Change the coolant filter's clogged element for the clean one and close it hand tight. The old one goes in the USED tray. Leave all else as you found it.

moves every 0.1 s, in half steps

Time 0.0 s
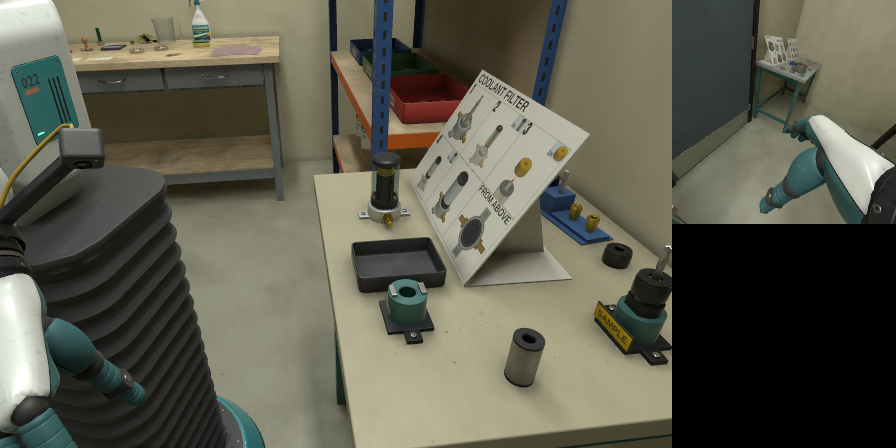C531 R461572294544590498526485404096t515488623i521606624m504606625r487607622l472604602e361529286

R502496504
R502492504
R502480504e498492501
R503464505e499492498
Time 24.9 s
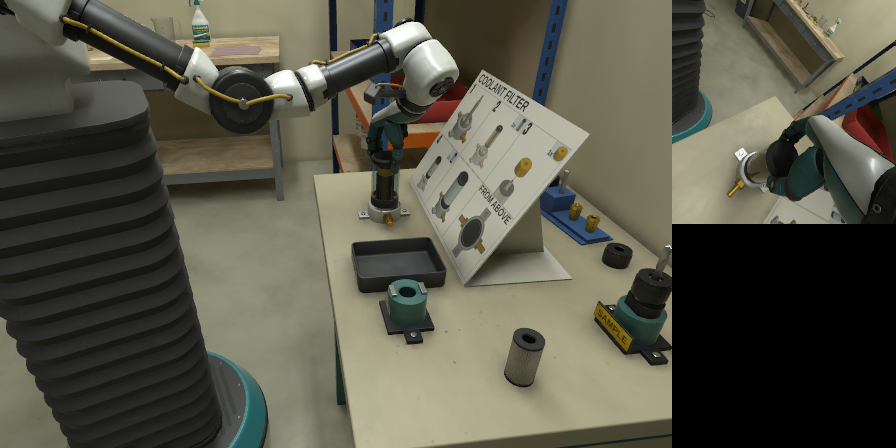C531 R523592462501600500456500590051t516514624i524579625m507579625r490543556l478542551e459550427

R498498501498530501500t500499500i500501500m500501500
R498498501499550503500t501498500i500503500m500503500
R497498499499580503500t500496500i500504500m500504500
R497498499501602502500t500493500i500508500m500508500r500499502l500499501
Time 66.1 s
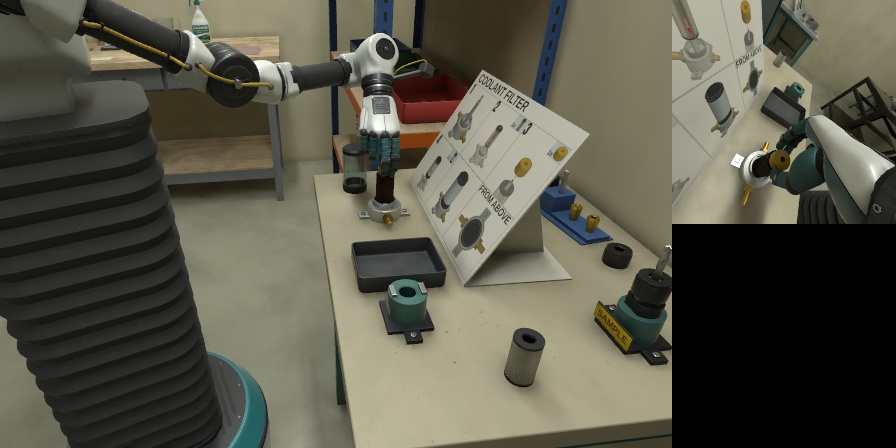C531 R523595462500600500504500400027t515525625i524567626m506567626r490541565l478540559e448546456

R496498502500450500500t500498500i500494500m500499500
R496498502500420500500t500506498i499497499m500496498
R496498502500398500500t500515495i499495497m499493496r500500497l501500498
R495498503499384498500t501522494i498492497m499490496
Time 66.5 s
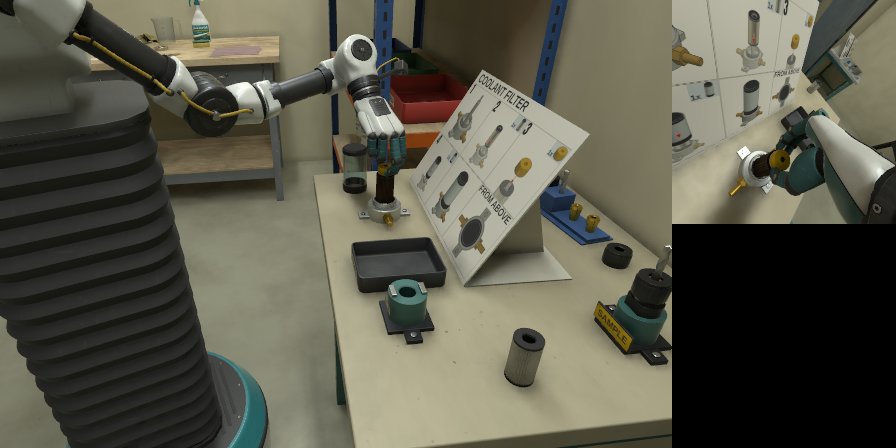C531 R523595462499600501556501417025t516526624i524566625m506566625r490541564l479540558e438559453

R496496502499380498500t500520494i499491497l501500497
R496496500499380498500t500519495i499490498r500500497
R497496499500380500500i499489497m500490496l500500498
R497496499502380499500r499500497l500500498
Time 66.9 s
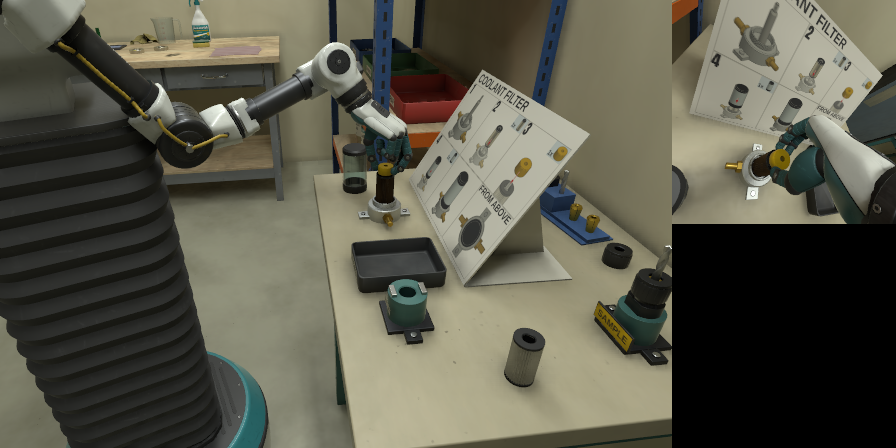C531 R523595462499600500598501481024t517527624i524566626m506566625r491541561l479540555e427570445

R498496501502380499500
R498496501501380497500t499519495i498490497r500501497l500501498
R498496501501380497500
R498496501502378499500
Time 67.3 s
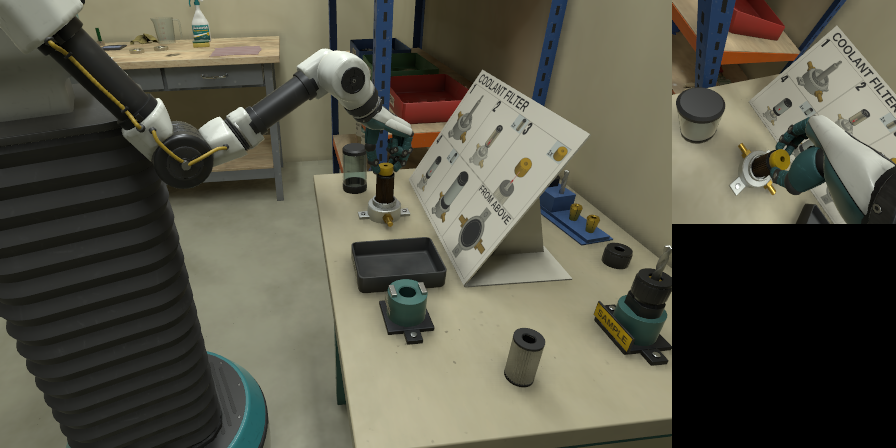C531 R523595462500600499583500556024t516526624i524565625m505566625r490541558l479541553e430573430

R498496501501378502500r500501498l500501498
R498498501501378502500
R500498500503380501500
R500496500503380501500
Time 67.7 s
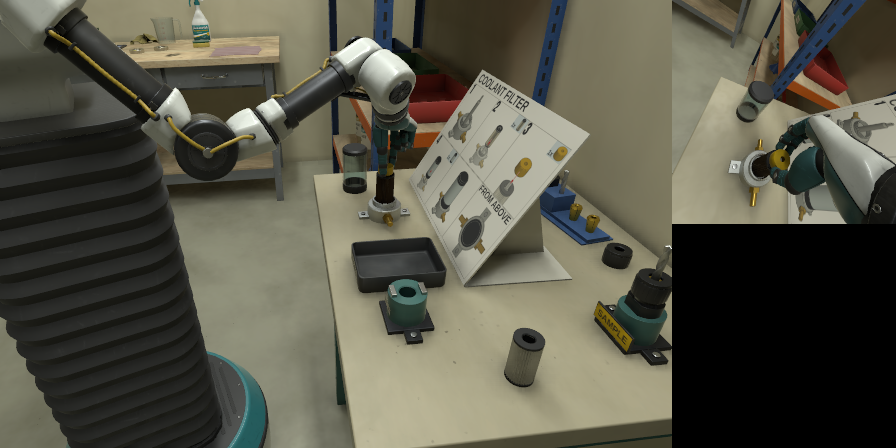C531 R523595462500600499517501599024t516526624i524565625m505566625r490542556l478542551e445566420

R500496500503382501500
R500496500503398501500
R498496501500416500500
R498496501500426500500
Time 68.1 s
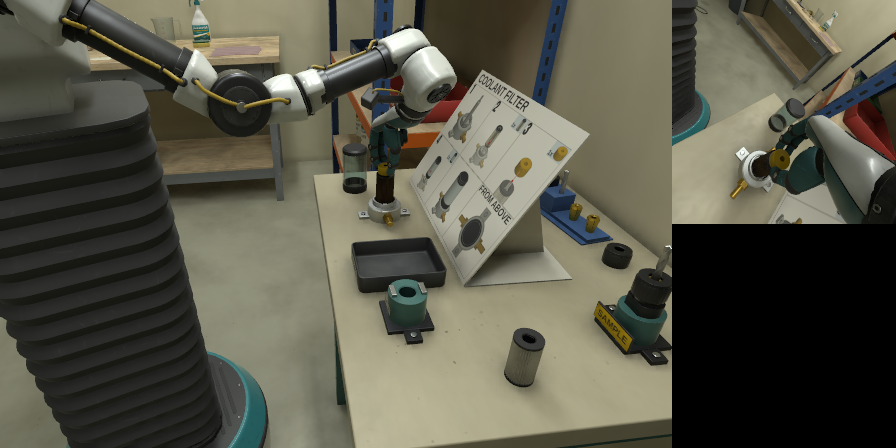C531 R523595462500600500454501589024t516526624i524565625m505566625r490542556l478542551e459551426

R498496501500446500500t498519494m501491497r499501500
R498496501501470502500
hold
hold
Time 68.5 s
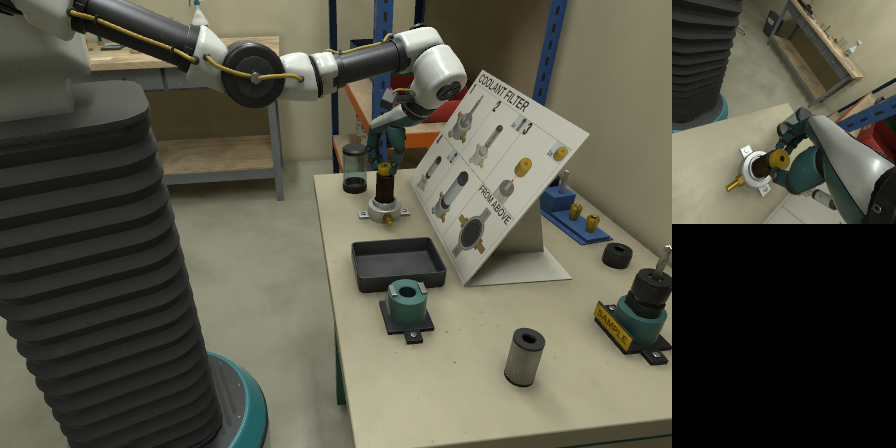C531 R523595462499600500438500579024t516527624i524565625m507566625r490543556l478542551e464541431

Rt498518495
R498496501499504498500t499508498i499495499m500495499
R498496501499512498500t501500500i500501500m499500500
R498498501500530500500t500498500i500502500m500502500
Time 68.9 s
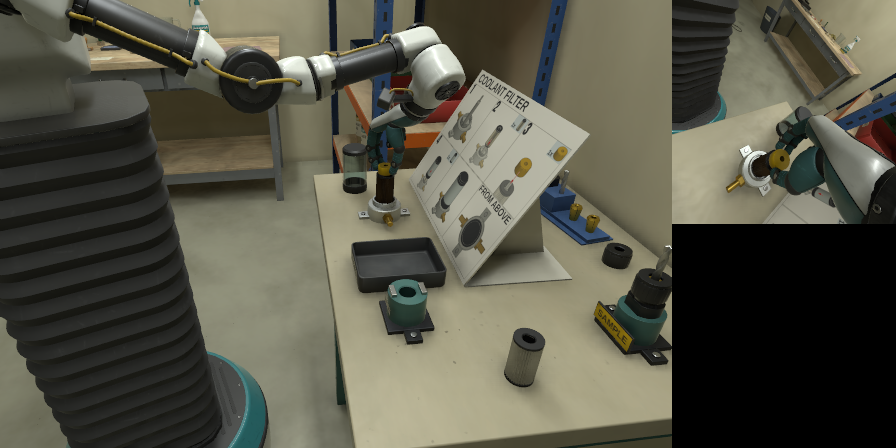C531 R523595462500600500442500581027t516525624i525567626m506567626r490543556l478542551e463543431

R498498501500550500500t500496500i500504500m500504500
R497498499500570500500t500491500i499510500m500510500r500499502l500499501
R496496500500584500500t499492500i499510500m500508500r501497504l501497503
R496496500500598500500t499496500i499506500r500498506l501498505
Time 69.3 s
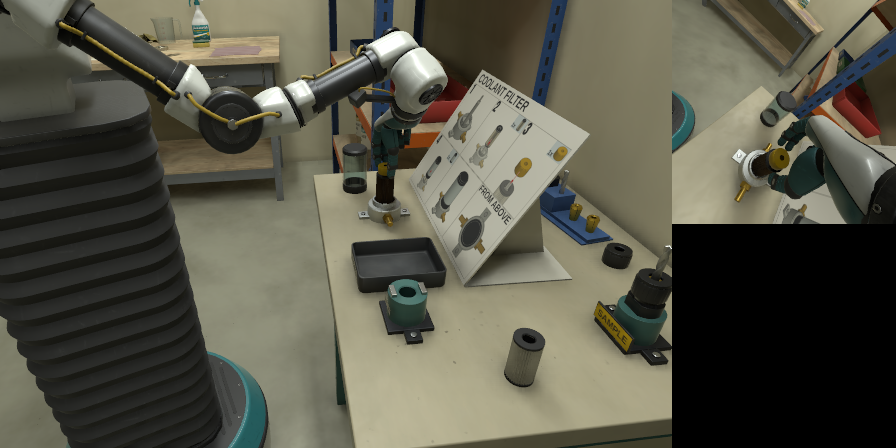C531 R523595462500600499487501599045t515517624i524577626m506576626r490541559l478539553e455556423

R495496503502608499500i500501500r500499503
R495496503502614499500i500499500r500500502l500500502
R497498504500618500500r500500502l500500502
R499496503500618500500
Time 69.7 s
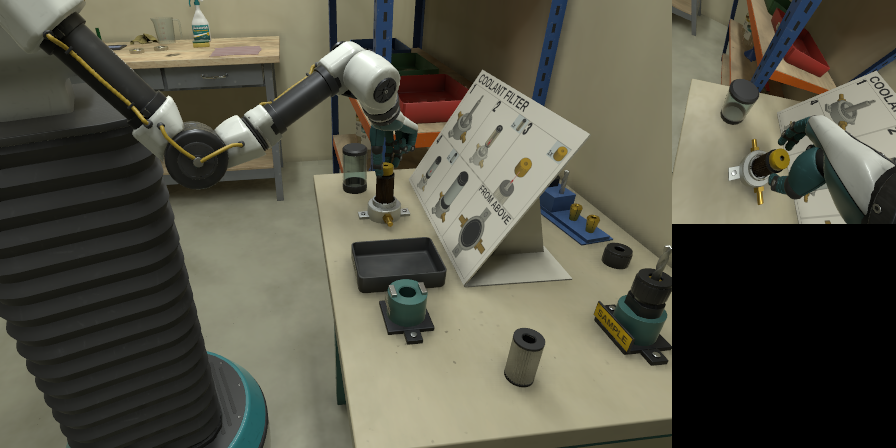C531 R523595462499600500558500581045t515517624i524577626m506577626r490540563l478539557e440570420

R499498503500620500500r500500502
R496498502499620498500r500500502l501500502
R496498502497620499500r500500502
R496498502496620500500r500500502
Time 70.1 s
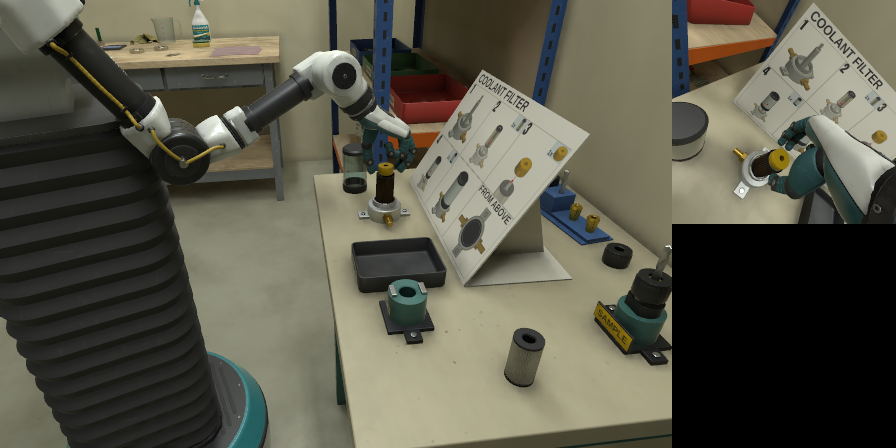C531 R523595462500600501599500515045t515517624i524577626m506577626r490540565l479539559e428574434

R499496503496620502500
R499496503498620501500
R499496503498620501500
R497498504496618502500
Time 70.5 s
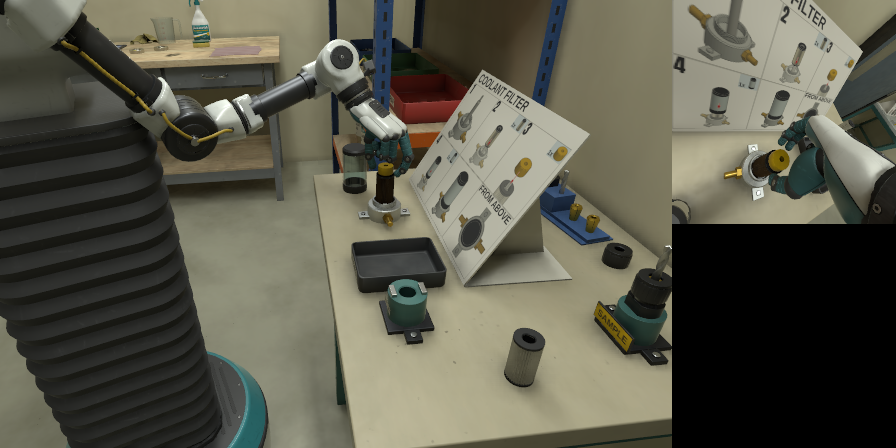C531 R523595462500600502580501440045t515517624i524577626m506577626r490540566l479539559e429568447

R497496504496620502500
R497496504496614502500
R498494501498608501500
R497494499498594501500
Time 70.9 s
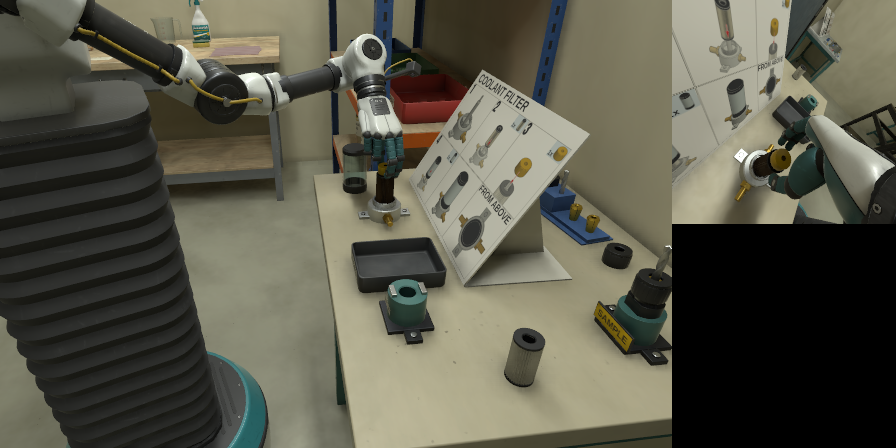C531 R523595462500600500518500402045t515517624i524577626m506577626r490540566l479539559e442553454

R496494497498560501500
R496494500500526500500
hold
hold
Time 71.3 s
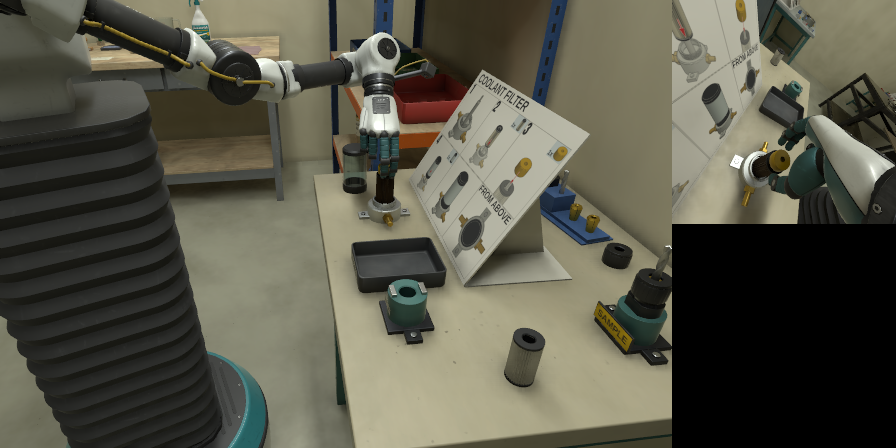C531 R523595462500600500499500400045t515517624i524577626m506577626r490540566l479539559e449545456

hold
R496498502500496500500t500512500i500487500m500487500
R498496501500488500500
R496498502500470500500t500512500i500487500m500487500
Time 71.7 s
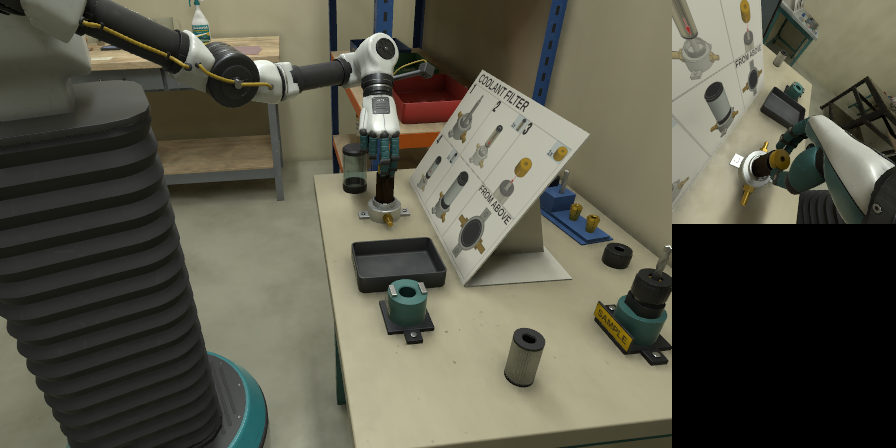C531 R523595462500600500505500400027t515525625i524567626m506567626r490540566l479539559e448546456

R496496502500448500500t500500499i500498499m500498499
R496498502500420500500t501508497i499495498m500496497r500500499l500500499
R497498504500398500500t501516495i498492497m500492496r500500497l500500498
R496496502499384498500t501521494i498489497m499489496l500500497
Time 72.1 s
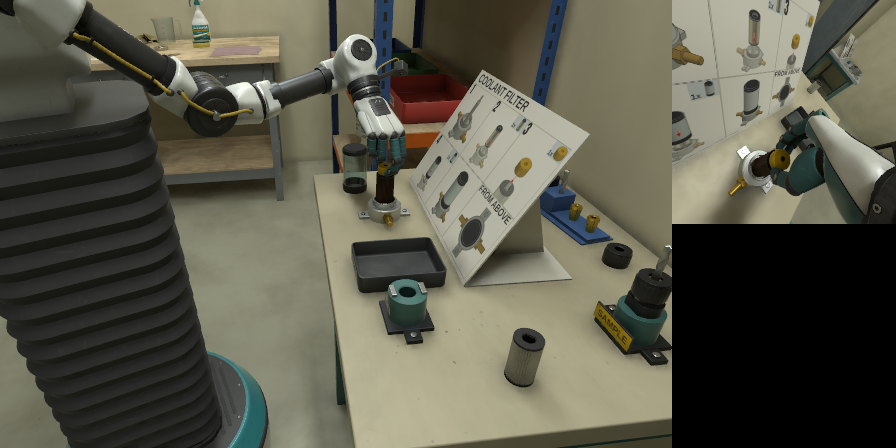C531 R523595462499600500556501417025t516526624i524566626m506566625r490540564l479539558e438559453

R496496502501382497500r500500497
R496496502499382498500t501519495r500500497l501501497
R498496501499380498500r500500497
R497496499500380500500r500500497l501501498
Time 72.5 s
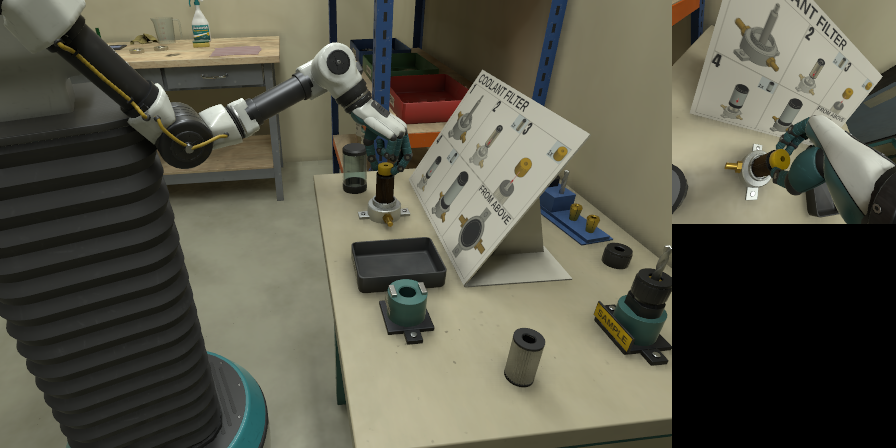C531 R523595462500600500598500482024t516526624i524566626m505566625r490540561l479540555e427570445

R497496499502380499500r500500497l500500498
R498496501500382500500
R498496501500380500500t500519495r500501498l500500498
R498496501501382502500
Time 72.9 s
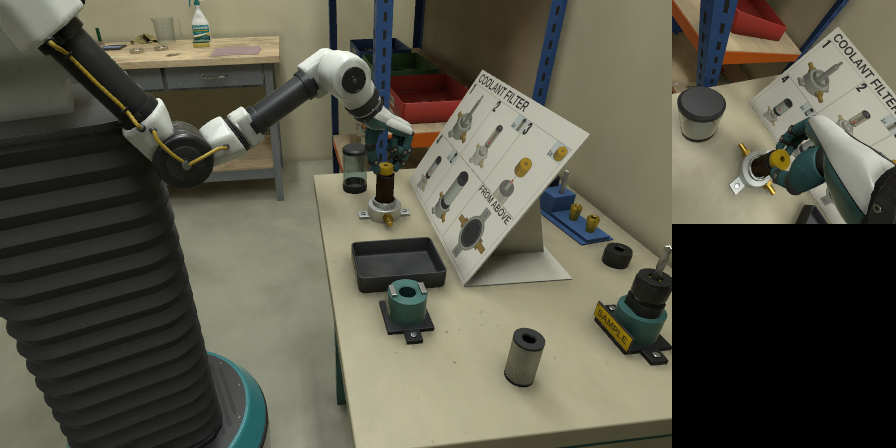C531 R523595462500600499582500558024t516526624i524566626m505565625r490541558l479540552e431573430

R498496501503380501500
R498496501501380502500t499519494m501491496r499501499l500501499
R497496499501380502500
R497496499501380502500
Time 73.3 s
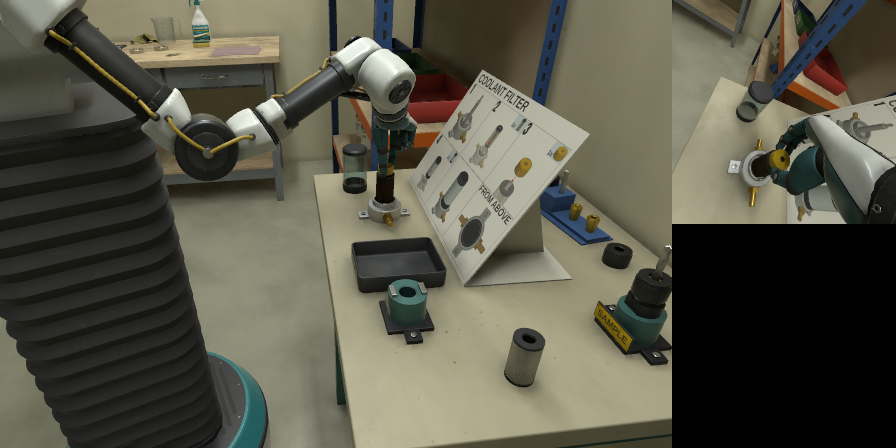C531 R523595462501600499516501599025t515526624i524565626m506565625r490542557l478541551e445566420

R497496499501384502500r500501499l500501499
R498496501501400502500
R498496501501416502500
R497496499499426503500
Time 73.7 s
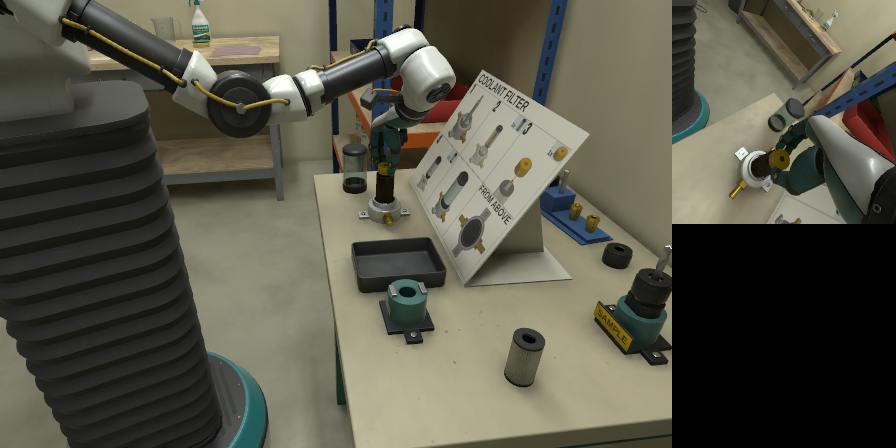C531 R523595462501600500454500589025t516526624i524565626m507565625r490542556l478542550e458551426

R497496499499444503500
hold
hold
hold
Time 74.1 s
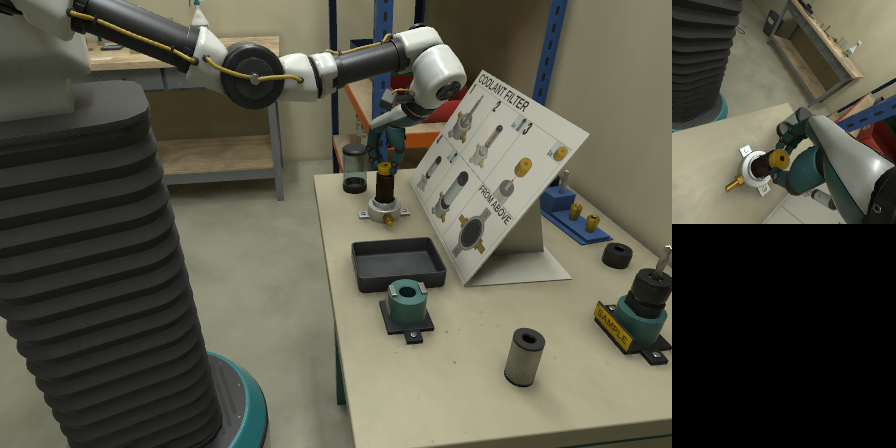C531 R523595462500600500438500579025t516526624i524566626m507566625r490542556l478542550e464541431

R496496500500504500500t499513497i499492498m500494498
R496496500498512501500t500504499i500498499m500498499
R498496501498530501500t500499500i500501500m500501500
R498496501498550501500t500497500i500504500m500503500
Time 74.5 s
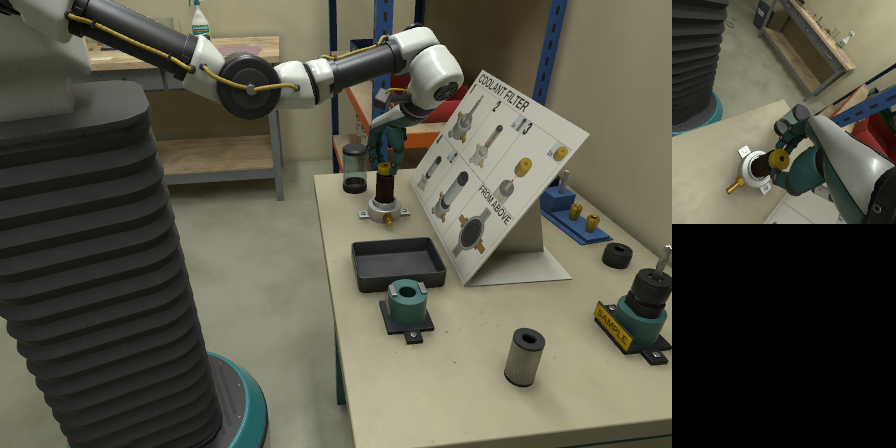C531 R523595462500600500449500586028t516524624i525567626m507567625r490542556l478542550e462545430

R497496499500570500500t500495500i499506500m500506500
R495496498500584500500t500491500i499511500m500509500r500498503l500499501
R493496499500598500500t500494500i499508500r500498506l501498505
R494496501500608500500t500497500i500503500l500498504
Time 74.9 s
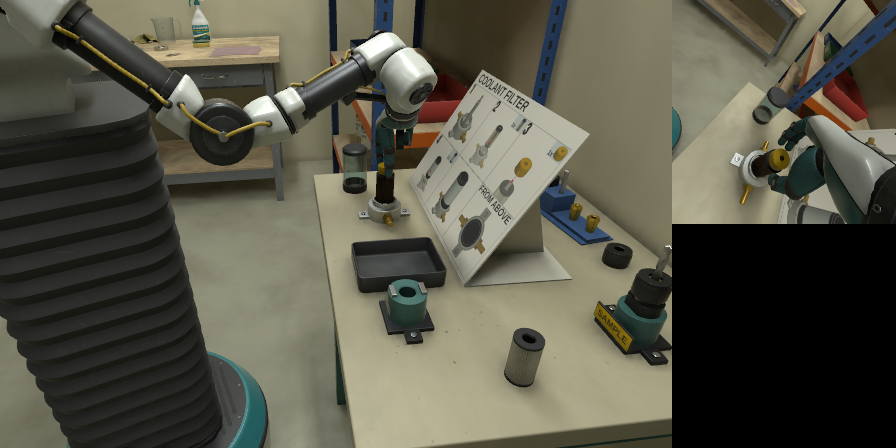C531 R523595462500600499504501600045t515517624i524577626m507576625r490540560l478540554e451560421

R496498502500614500500l501499506
R497498504500618500500r500500502
R497496504500620500500r500500502l501500504
R497496504499618498500r500500502l500500502
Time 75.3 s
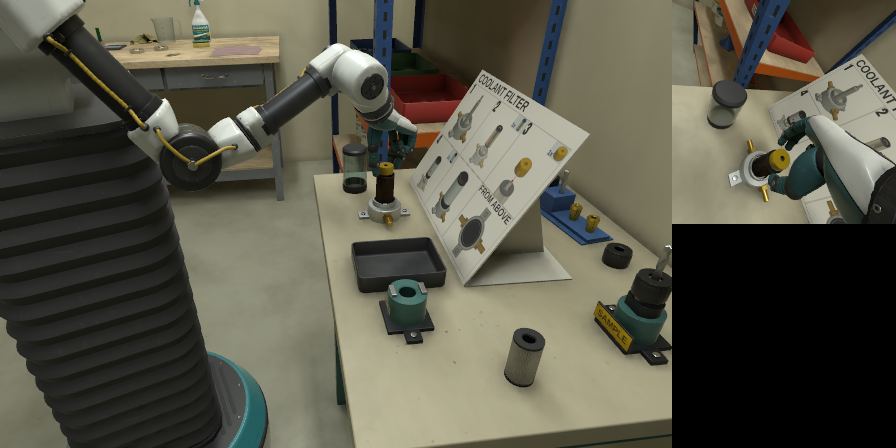C531 R522595462499600500573500568045t515517624i524576626m507576625r490540564l479539559e436572423

R499498503499620498500r500500502
R498498501497620499500r500500502
R498498501498618501500
R497496504498618501500
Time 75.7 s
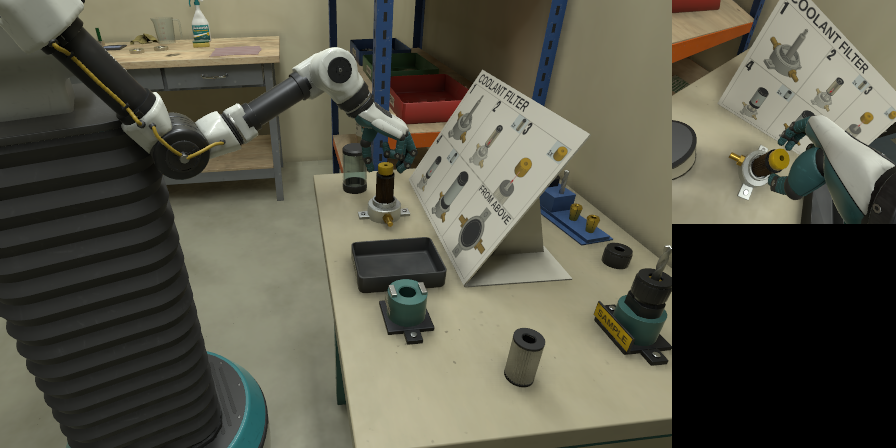C531 R522595462499600501600501495045t515517624i524576626m507576625r490540566l479539559e426573438

R497496504497618499500
R497496504496620500500
R499498503496618502500
R499496503496620502500
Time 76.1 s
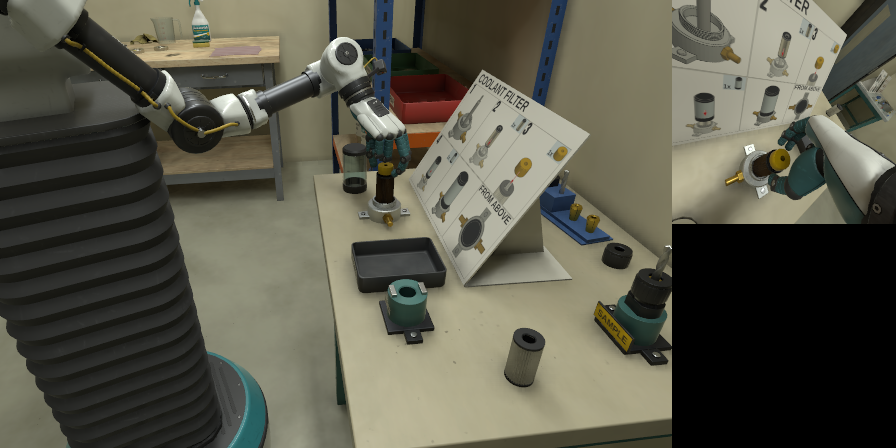C531 R523595462500600501567501426045t515517624i524576626m507576625r490540566l479539559e431565450

R498496501498616501500
R498494501498606501500
R497494499498592501500
R496492500498560501500
